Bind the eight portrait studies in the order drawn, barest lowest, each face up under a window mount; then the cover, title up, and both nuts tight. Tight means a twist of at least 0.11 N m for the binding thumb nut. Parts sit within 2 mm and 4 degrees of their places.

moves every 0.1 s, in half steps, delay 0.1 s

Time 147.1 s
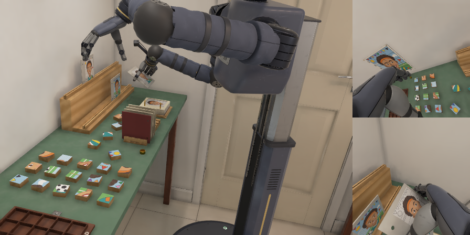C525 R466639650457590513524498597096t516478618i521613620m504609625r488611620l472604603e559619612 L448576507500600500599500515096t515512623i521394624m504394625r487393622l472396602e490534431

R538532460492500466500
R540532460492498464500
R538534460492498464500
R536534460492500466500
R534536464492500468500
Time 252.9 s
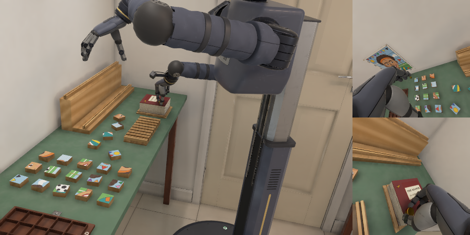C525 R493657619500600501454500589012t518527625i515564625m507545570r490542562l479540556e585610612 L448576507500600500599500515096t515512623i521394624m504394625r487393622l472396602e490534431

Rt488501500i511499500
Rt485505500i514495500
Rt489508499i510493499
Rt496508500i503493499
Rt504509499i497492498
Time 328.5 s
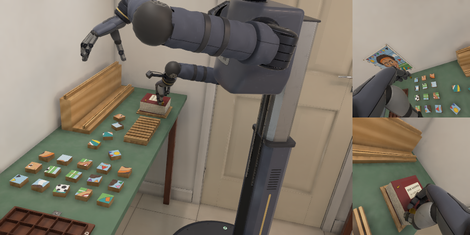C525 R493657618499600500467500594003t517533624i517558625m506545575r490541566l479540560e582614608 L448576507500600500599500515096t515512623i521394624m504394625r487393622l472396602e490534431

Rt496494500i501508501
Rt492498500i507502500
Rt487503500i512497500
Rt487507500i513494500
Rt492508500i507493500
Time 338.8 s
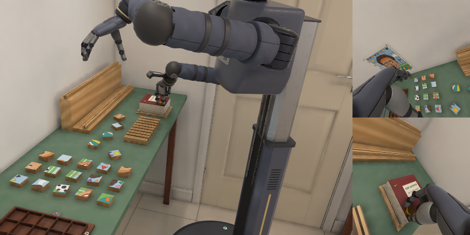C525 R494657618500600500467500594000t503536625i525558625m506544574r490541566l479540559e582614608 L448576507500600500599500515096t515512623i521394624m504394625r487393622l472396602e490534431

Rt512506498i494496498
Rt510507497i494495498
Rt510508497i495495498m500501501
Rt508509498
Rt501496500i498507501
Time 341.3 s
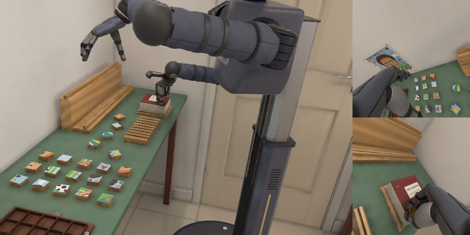C525 R493657618499600500467500594001t517535624i518557624m506545575r490541567l479540560e582614608 L448576507500600500599500515096t515512623i521394624m504394625r487393622l472396602e490534431

Rt499494500i497509501
Rt499492501i497512502
hold
hold
Rt499498500i500502500
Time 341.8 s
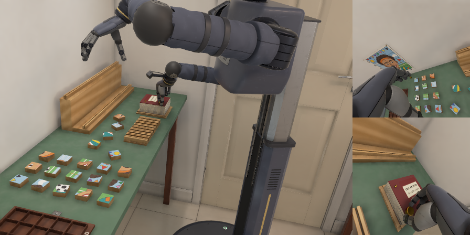C525 R494657619500600500467500595014t516527625i515567626m506545575r490541567l479540560e583614608 L449576507500600500599500515096t515512623i521394624m504394625r487393622l472396602e490534431

Ri501501500
Rt500500499i500500499
Rt500499499m500499500
Rm500498499r500499499l500499500
hold
Rt499498500i500502500
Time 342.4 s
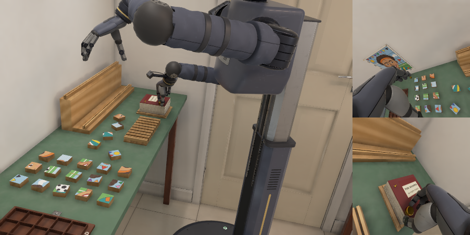C525 R494657619500600500467500595015t515526624i515567625m507544574r490540566l478539560e583614608 L449576507500600500599500515096t515512623i521394624m504394625r487393622l472396602e490534431

R500496500t499494500i500506500
R500490500t500498500i500503500
R498478500t500494500i500506500
R494464498500498500500
R484450495500492500500i500504500
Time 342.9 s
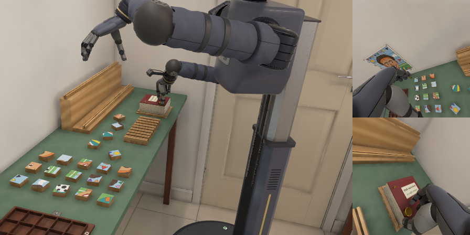C525 R493653618500600500467500594025t515519624i515574625m507543574r490540566l478539560e581614608 L449576507500600500599500515096t515512623i521394624m504394625r487393622l472396602e490534431

R472440491500486500500e467498530
R467442486500482498500
R465452486498482498500
R476470491498488500500
R490488498
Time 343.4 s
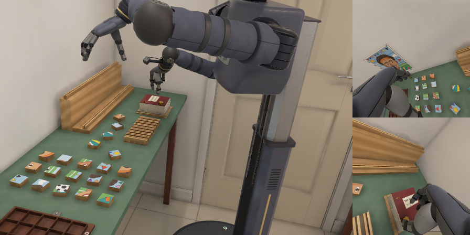C525 R486639615500600500454501589027t515518624i515576625m506543574r490540566l478539560e572614615 L448576507500600500599500515096t515512623i521394624m504394625r487393622l472396602e490534431

R500496500
hold
hold
B500500503
B500500509
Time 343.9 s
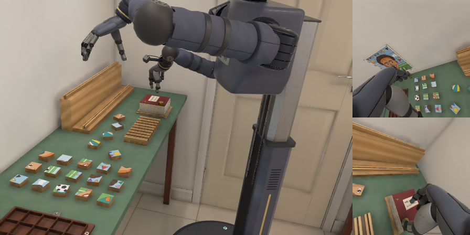C525 R485639615500600500454500589027t515518624i515576625m506543574r490540566l478539560e571614615 L448576507500600500599500515096t515512623i521394624m504394625r487393622l472396602e490534431

B500500517
R500500498 B500500526
L500500496 B500500534
R498500498 B500500541
B500500547
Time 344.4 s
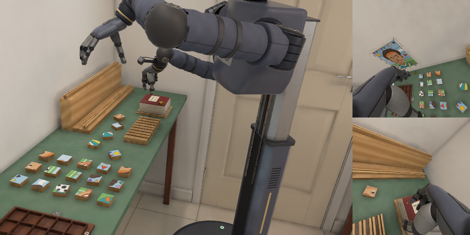C525 R476639605500600500445501583027t515518624i515576625m506543574r490540566l478539560e561614614 L450576493500600500597500525096t515512623i521394624m504394625r487393622l472396602e500534422

B500500554
B500500560
R500498498 L502500498 B500500566
B500500570
B500500574
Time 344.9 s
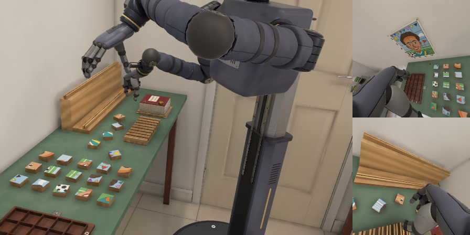C525 R458639579500600500427501568027t515518624i515576625m506543574r490540566l478539560e539615608 L460576465500600500588500547096t515512623i521394624m504394625r487393622l472396602e524534407

B500500577
B500500580
B500500582
B500500583
B500500583
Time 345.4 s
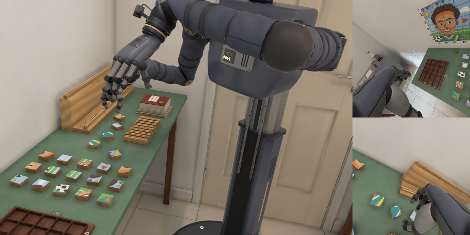C525 R445639541501600500410501543027t515518624i515576625m506543574r490540566l478539560e514615593 L481576433500600500570500571096t515512623i521394624m504394625r487393622l472396602e560534397

B500500582
L502498500 B500500580
B500500577
B500500574
B500500571
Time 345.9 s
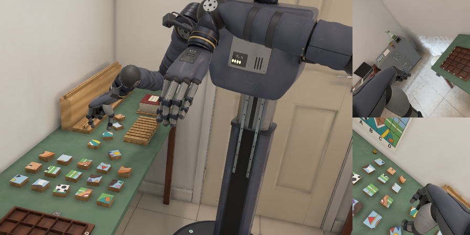C525 R444639502500600500401500515027t515518624i515576625m506543574r490540566l478539560e494615571 L511576408500600500546500589096t515512623i521394624m504394625r487393622l472396602e597534398

B500500566
B500500561
B500500554
L498500502 B500500548
B500500541
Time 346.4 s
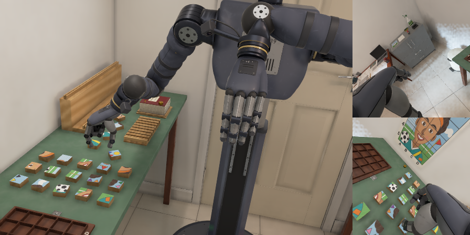C525 R451639473500600500400500492027t515518624i515576625m506543574r490540566l478539560e485615552 L537575397500600500525500597096t515512623i521394624m504394625r487393622l472396602e623534406

R500500502 B500500534
B500500526
L498500500 B500500518
R498500502 B500500510
B503500503
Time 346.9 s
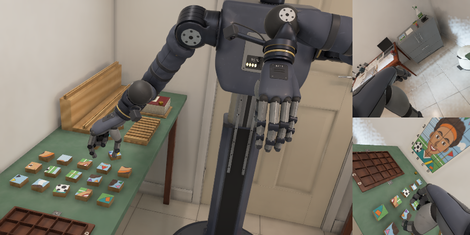C525 R456639462500600500401500483027t515518624i515576625m506543574r490540566l478539560e482614544 L548576394500600500516500599096t515512623i521394624m504394625r487393622l472396602e632534411

B513500500
B528500499
B542500499
B552500499
B556500499
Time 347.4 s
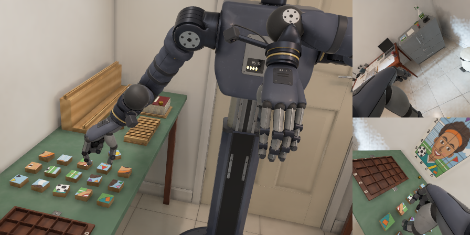C525 R453639446500600500401500483027t515518624i515576625m506543574r490540566l478539560e479614527 L545575378500600500516500599096t515512623i521394624m504394625r487393622l472396602e630534394

B554500499
B546500500
B534500500
B519500500
hold
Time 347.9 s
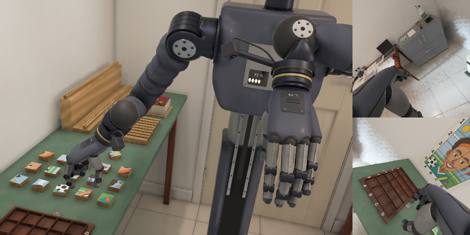C525 R449639423501600501401501483027t515518624i515576625m506543574r490540566l478539560e476614506 L541576355500600501516499599096t515512623i521394624m504394625r487393622l472396602e626534372

R502498508
hold
hold
hold
R482506503500508500500
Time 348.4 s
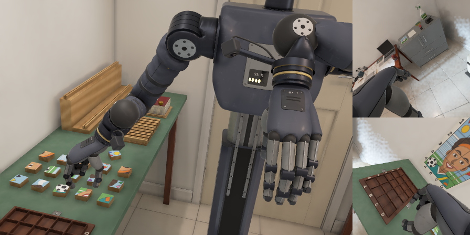C525 R449639424500600500401500483027t515518624i515576625m506543574r490540566l478539560e476614506 L541576356500600500516500599096t515512623i521394624m504394625r487393622l472396602e626534372

R463512514500518500500
R449516524500526500500
R441518527500530500500
R435520525500532500500e498504492
R433520523500532502500
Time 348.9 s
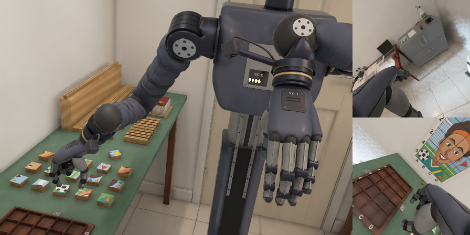C525 R435644430501600500400501507027t515518624i515576625m506543574r490540566l478539560e477616505 L541576356500600500516500599096t515512623i521394624m504394625r487393622l472396602e626534372

R433520525502532502500
R435520527502532500500
R435520527500532500500
R435520527500532502500e487502477
R435520527500532502500e483500477
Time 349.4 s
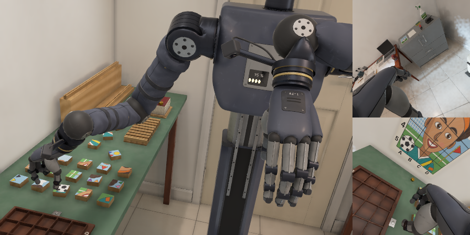C525 R417649437501600500407501537027t515518624i515576625m506543574r490540566l478539560e475617499 L541576356500600500516500599096t515512623i521394624m504394625r487393622l472396602e626534372

R433520525500534502500e481500471
R435520525500534502500
R435520525502532502500
R435520527502532500500
R435520527500532500500
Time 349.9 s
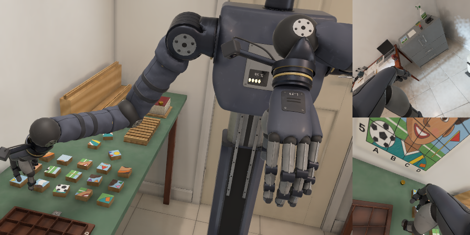C525 R399655444501600501423500564027t515518624i515576625m506543574r490540566l478539560e469617490 L541576356500600500516500599096t515512623i521394624m504394625r487393622l472396602e626534372

R435520525500532502500
R435520525500532502500
R435518525500532502500e458478460
R437518525502530502500
R445516521502526500500
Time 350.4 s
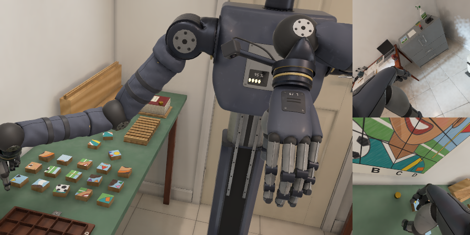C525 R380661451500600500446500584027t515518624i515576625m506543574r490540566l478539560e459612478 L541576356500600500516500599096t515512623i521394624m504394625r487393622l472396602e626534372

R457512516500520500500
R476506509500512502500
hold
hold
hold
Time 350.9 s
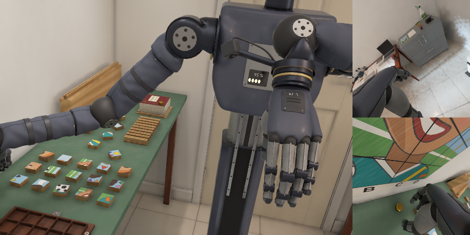C525 R374662453500600500454500589027t515518624i515576625m506543574r490540566l478539560e455609473 L541576356500600500516500599096t515512623i521394624m504394625r487393622l472396602e626534372

R492508502t500502500
R482518503t500501500i500499500
R478524503
R480526503
R488524503
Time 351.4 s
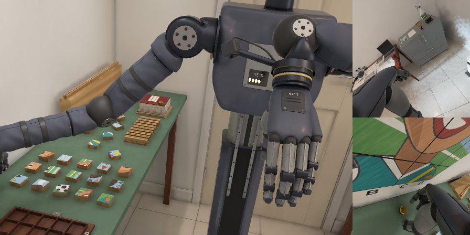C525 R370667454500600501454500589025t515519624i515575625m506543574r490540566l478539560e453606469 L541576356500600500516500599096t515512623i521394624m504394625r487393622l472396602e626534372

R496522502
R498520500
R500518500
R500510500
hold
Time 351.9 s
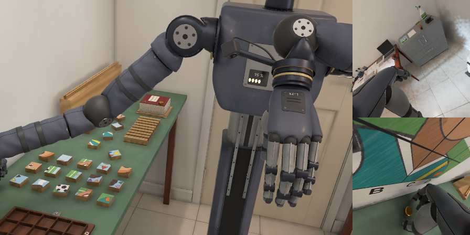C525 R370672454500600501454499589025t515519624i515575625m506543574r490540566l478539560e452606467 L541576356500600500516500599096t515512623i521394624m504394625r487393622l472396602e626534372

hold
Rt500504500i500496500
hold
Rt500504500i500495500
Rt500504500i500495500
Rt500504500
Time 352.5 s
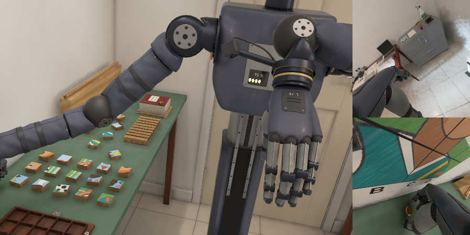C525 R370672454500600501454500589019t515523624i515570625m507543574r490540566l478539560e452606467 L541576356500600500516500599096t515512623i521394624m504394625r487393622l472396602e626534372

Rt500504500i500495500
Rt500504500i500495500
Rt500504500i500495500
Rt500505500i500495500
Rt500505500i500495500
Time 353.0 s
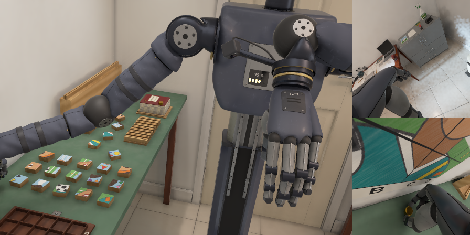C525 R370672454500600501454499589011t515528625i515564626m507543574r490540566l478539560e452606467 L541576356500600500516500599096t515512623i521394624m504394625r487393622l472396602e626534372

Rt500501500i500498500
Rt501504498i501494498l501500499
Rt501509498i502490497m500500497r500500498l501500497
Rt501512497i502488496r500500497
R500500500m500500497l501500497
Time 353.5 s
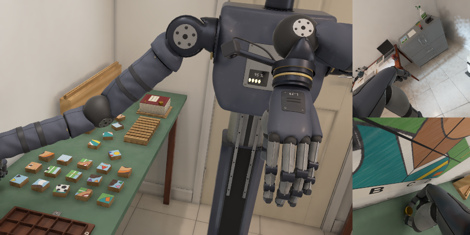C525 R370672454500600501454499589008t515529624i516562625m507543572r491540564l479539557e452606467 L541576356500600500516500599096t515512623i521394624m504394625r487393622l472396602e626534372

R500492500t501512497i501489497m500500497r500500497l501500497
R500480500m500500497r500500497
R504464500500498500500t502512497m500500497l500500498
R510454496500494500500m500500497r499500497l500500498
R525454487500486500500
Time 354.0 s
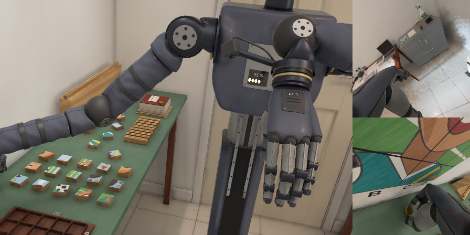C525 R370666454500600501452500588008t514530624i515562625m507544567r491540560l479539554e453607471 L541576356500600500516500599096t515512623i521394624m504394625r487393622l472396602e626534372

R537460480498478500500m500500497r500501497l500501498
R549468472500472500500
R556476469500468500500
R558478467500468500500m500501498r499501499l500501499e530518543
R560478467500468498500
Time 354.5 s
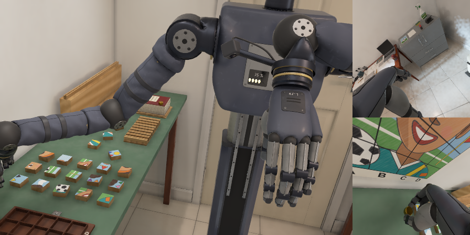C525 R384657446499600500431499573008t515530624i515562626m507544564r490541557l479540552e462614482 L541576356500600500516500599096t515512623i521394624m504394625r487393622l472396602e626534372

R560478467500466498500
R558478467498466500500r500502499l500501499
R558478467498466500500
R558478467500468498500
R558478467500468498500e511500527
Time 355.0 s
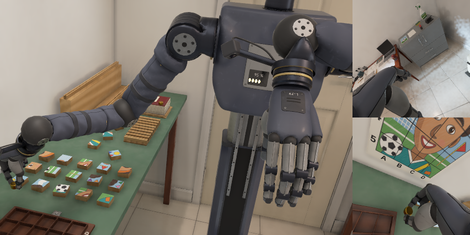C525 R400651437500600500412500548009t515530624i515562626m507545563r490543556l478542550e468616491 L541576356500600500516500599096t515512623i521394624m504394625r487393622l472396602e626534372

R558478467500466500500e509496528
R558478469500466500500
R560478467498468498500
R560476467498468498500
R560478467500466500500
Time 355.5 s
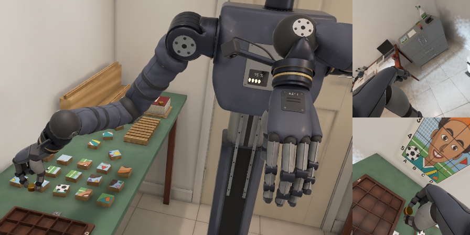C525 R416645428500600499402500518008t515530624i515562626m507545563r490543556l478542550e471616497 L541576356500600500516500599096t515512623i521394624m504394625r487393622l472396602e626534372

R558478467500466500500e497492516
R556478469500468500500e493492512
R547480474500472500500e494494508
R537486480500478498500
R521492487
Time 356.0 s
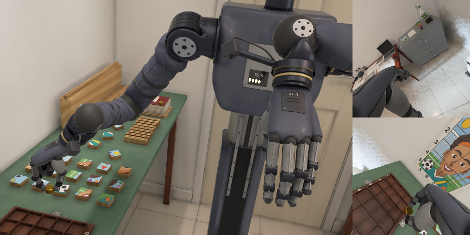C525 R430640420500600500400500490008t515530624i515562626m507545563r490543556l478542550e470614500 L541576356500600500516500599096t515512623i521394624m504394625r487393622l472396602e626534372

hold
R500500500498500500500
hold
hold
B499500500
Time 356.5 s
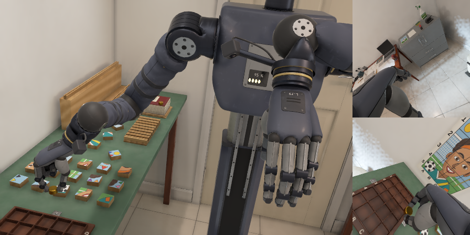C525 R431639420500600499401500489008t515530624i515562626m507545563r490543556l478542550e470614500 L541576356500600500516500599096t515512623i521394624m504394625r487393622l472396602e626534372

B491500500
Rt503512497 B477500500
B462500500
R501494512 B452500500
B446500500
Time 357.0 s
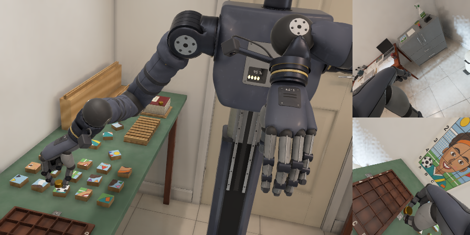C525 R433640434500600499401500489008t516530624i515562626m507545563r490543556l478542550e472614514 L543576370500600500516500599096t515512623i521394624m504394625r487393622l472396602e628534387

B446500500
B451500500
B463500500
B478500500
B492500499
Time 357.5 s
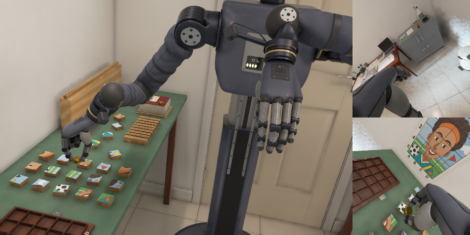C525 R437639458500600499401500489008t516530624i515562626m507545563r490543556l478542550e476614537 L547575394500600499516501599096t515512623i521394624m504394625r487393622l472396602e632534409

B499500494
B501500485
B501500476
L498496508 B500500467
R500498506 B500500459
